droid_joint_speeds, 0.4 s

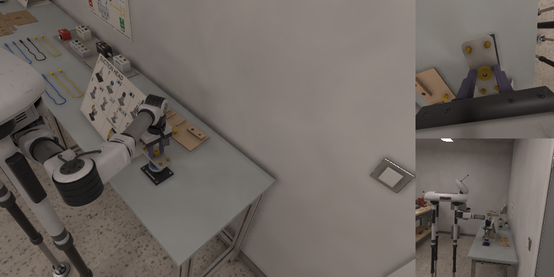R joints 110 105 -89 126 -76 83 123, 503 -277 126, -2 1 -100, -95 31 2, 38. Torso joints 676. Base. Camera -53 -735 935, 64 29 -71, 50 -86 10

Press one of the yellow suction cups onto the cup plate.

[0.00, 0.04, 0.07, -0.02, 0.07, 0.04, -0.01, 0.66, 0.000, 0.000, 0.000, 0.000]
